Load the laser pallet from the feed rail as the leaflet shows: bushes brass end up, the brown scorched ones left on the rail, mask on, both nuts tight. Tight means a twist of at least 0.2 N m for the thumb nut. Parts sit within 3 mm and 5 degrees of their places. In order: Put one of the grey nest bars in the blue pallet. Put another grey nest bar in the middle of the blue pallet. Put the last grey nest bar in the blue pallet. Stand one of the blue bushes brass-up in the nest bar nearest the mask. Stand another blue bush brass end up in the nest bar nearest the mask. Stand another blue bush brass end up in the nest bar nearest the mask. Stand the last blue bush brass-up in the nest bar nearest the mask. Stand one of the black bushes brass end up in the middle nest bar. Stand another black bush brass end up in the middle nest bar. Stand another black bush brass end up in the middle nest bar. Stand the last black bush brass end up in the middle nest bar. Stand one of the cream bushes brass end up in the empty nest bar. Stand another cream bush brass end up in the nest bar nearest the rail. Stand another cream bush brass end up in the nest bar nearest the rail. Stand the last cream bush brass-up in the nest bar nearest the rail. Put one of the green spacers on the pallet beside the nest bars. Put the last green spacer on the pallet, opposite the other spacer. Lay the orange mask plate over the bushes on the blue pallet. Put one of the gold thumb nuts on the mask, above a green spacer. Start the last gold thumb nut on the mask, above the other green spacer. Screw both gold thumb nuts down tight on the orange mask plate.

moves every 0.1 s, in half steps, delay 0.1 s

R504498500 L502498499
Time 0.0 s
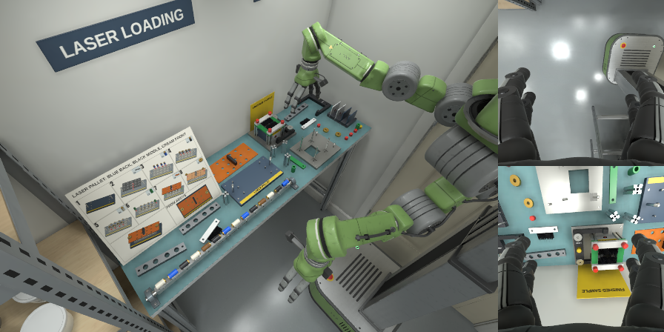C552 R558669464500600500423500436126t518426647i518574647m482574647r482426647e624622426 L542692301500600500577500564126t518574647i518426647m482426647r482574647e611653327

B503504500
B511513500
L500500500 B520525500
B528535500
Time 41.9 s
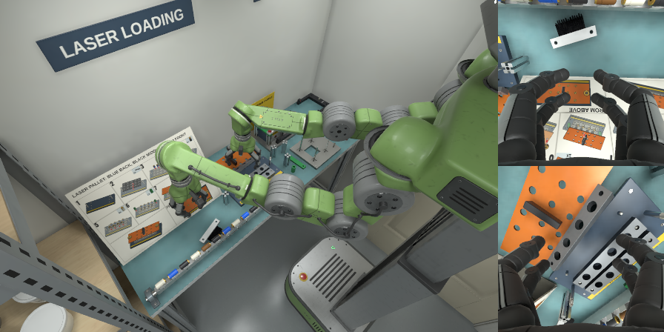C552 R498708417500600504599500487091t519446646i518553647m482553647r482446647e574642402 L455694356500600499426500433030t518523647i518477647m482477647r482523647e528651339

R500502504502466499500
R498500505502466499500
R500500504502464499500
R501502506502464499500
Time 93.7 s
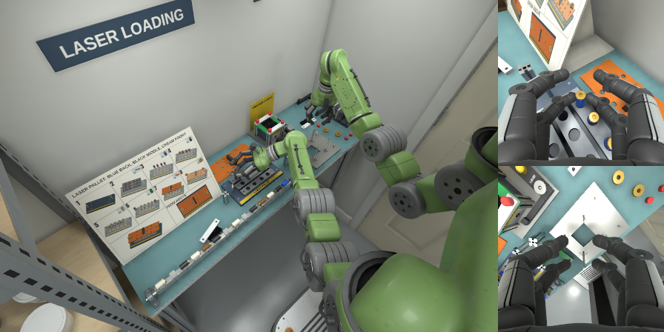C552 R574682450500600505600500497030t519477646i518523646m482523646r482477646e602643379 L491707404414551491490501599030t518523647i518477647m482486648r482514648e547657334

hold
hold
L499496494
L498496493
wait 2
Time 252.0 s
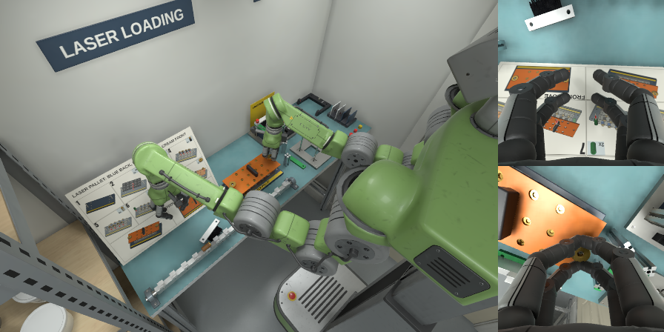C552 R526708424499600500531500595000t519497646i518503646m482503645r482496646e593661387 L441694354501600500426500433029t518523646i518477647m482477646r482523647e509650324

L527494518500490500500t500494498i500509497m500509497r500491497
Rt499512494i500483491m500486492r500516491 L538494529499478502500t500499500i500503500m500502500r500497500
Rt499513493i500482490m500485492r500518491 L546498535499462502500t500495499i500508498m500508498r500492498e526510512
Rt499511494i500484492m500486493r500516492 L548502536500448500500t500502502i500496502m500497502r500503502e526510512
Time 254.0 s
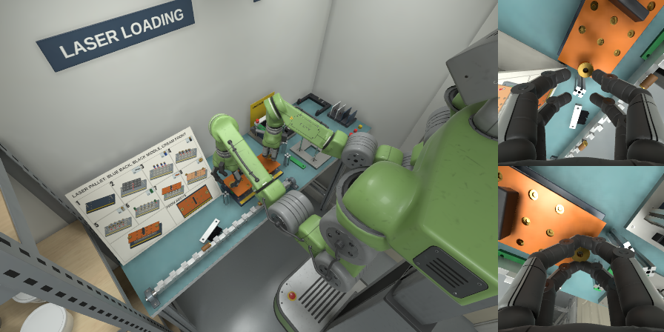C552 R526708424499600500531500595000t519497646i518503646m482502645r482496646e593661387 L486699388501600500596499471026t518521647i518479647m482479647r482521647e532662332

Rt499509495i500489494m500492496r500512494e499496502 L512526507500484500500e507516500
Rm500491496 L507520500
Rt499511494i500486492m500488494r500515492 L503508500500498500500
Rt499513493i500482490m500484491r500518490
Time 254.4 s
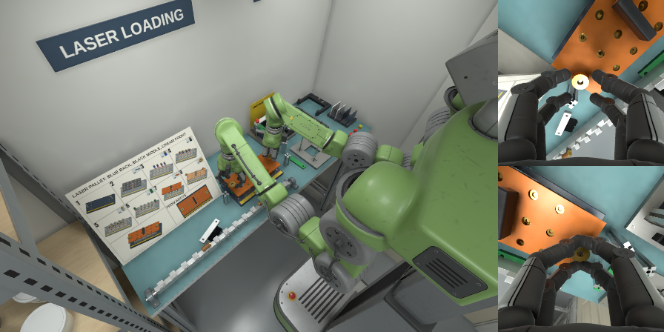C552 R526708424499600500531500595000t519497646i518504645m482502645r482496646e593661387 L488704389500600500598500482026t518521647i518479647m482479647r482521647e533666332

hold
Rt499511494i500485492m500487493r500515492
R501498498500514500500t499513493i500482491m500485492r500518490 L501504498t500495500i500505500m500505500r500494500
R501498498500540500500 L501512498
R501498498500568500500 L501516498t500495500i500506500m500505500r500494500
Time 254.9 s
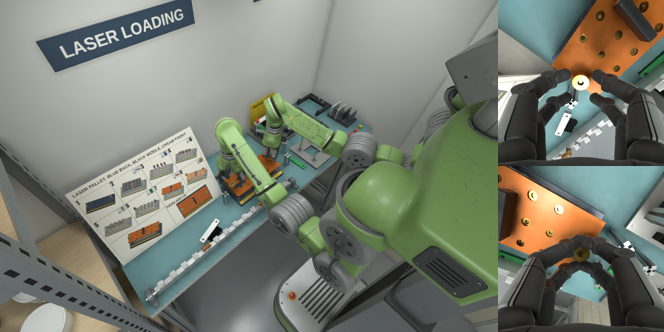C552 R526708424499600500535500593000t519497646i518503645m482502644r482496646e593661387 L488704389500600500598500482024t518520647i518480647m482480647r482520647e533666332

R503498500500592500500t499512494i500484492m500486493r500515492 L501514498t500495500i500506500m500505500r500494500
R502498501500606500500t499513493i500482490m500484491r500517490 L501512498t500495500i500506500m500505500r500494500
R502498501500610500500r500517491 L503508500t500495500i500506500m500505500r500494500
R502498501500612500500 L503504500500502500500t500495500i500506500m500506500r500494500
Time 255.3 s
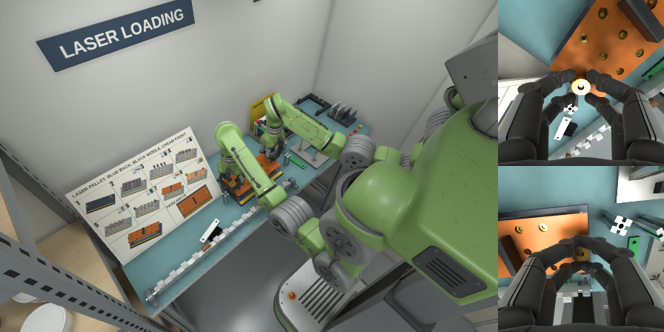C552 R526708423499600500585501553000t519496646i518503646m482503645r482497645e593664388 L488708389500600500598500482010t518513647i518487647m482486647r482512647e533669332

R502498501500610500500 L503500500500508500500t500495500i500506500m500506500r500494500
R502498501499610502500 L503498500500514500500t500495500i500506500m500506500r500499499
R502498501499610502500t499515493e496502505 L503498500500518500500t500499500i500502499m500502499r500496499
R502498501498610499500t499514493m500483491 L503498500502540501500t500496497i500509495m500509495r500489495
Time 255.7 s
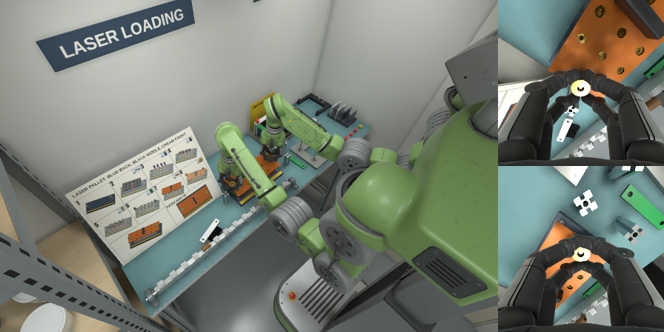C552 R526708423499600500596501472000t519496646i518503645m482504645r482498645e592669388 L488708389501600500597499476000t518507647i518493647m482492648r482508648e534669332

R502498501498610499500t499515493e496498502 L503498500502578501500t500491495i500515492m500515492r500482492e501500498
R503498500500610500500t499512494i500485492m500485492r500513492 L501498498500604500500t500486493i500520489m500520489r500478488
R503498500500610500500m500485493r500513493 L502498501500610500500t500487494m500517491r500482490
R503498500500610500500t499515492i500482490m500482491r500516491 L503498500500612500500t500490495
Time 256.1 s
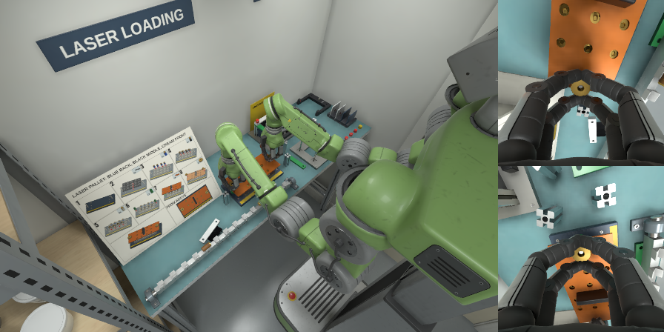C552 R526708423499600500543500410000t519496647i518503645m482504645r482498645e591669388 L488708389500600500572500430000t519504645i518496645m482497645r482503646e534668331

R503498500499610502500 L503496500500612500500i500517491e504468495
R503498500499610502500 L503496500500612500500
R503498500498610499500 L503498500500612500500r500481490e500492500
R503498500498610499500 L503498500500612500500m500515492
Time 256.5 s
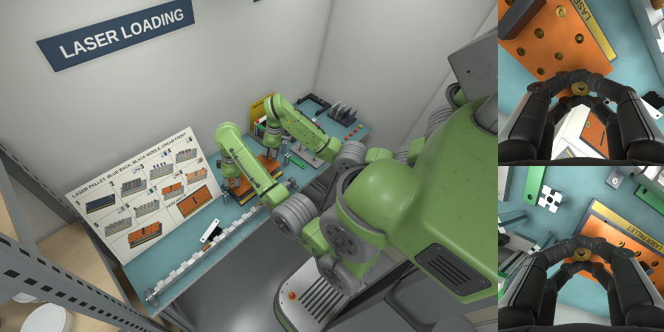C552 R526708424499600500461500408000t519497647i518503646m482505646r482499645e590673389 L488708389500600500494500400000t519503645i518496646m482498644r482504646e535662330

R503498500499610502500 L503496500500612500500e499500502
R503500500499610502500 L503498500500610500500e498504503
R503498500500610500500 L503498500500610500500e498506503
R502498501498610499500 L503498500500612500500
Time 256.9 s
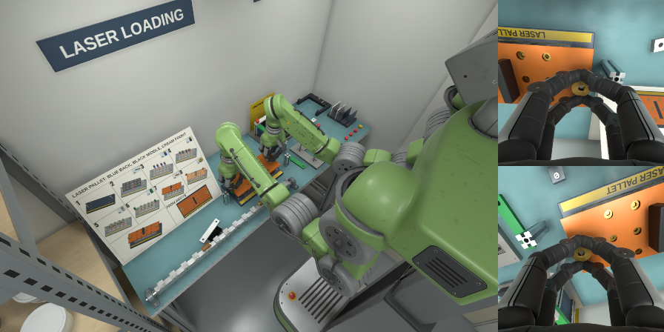C552 R526708423499600500405499468000t519497647i518504646m482505646r482498645e590674389 L488708389500600500421500438000t519503645i518496646m482498644r482504646e535663330

R502500501497610500500e496494505 L501498498500612500500e499498502
R503498500500610500500e500496503 L501498498500612500500e498504503
R503498500500610500500t499510495i500487494m500488494r500510495e498496499 L503498500500612500500e499502502
R503500500500610500500i500488494 L503498500500612500500
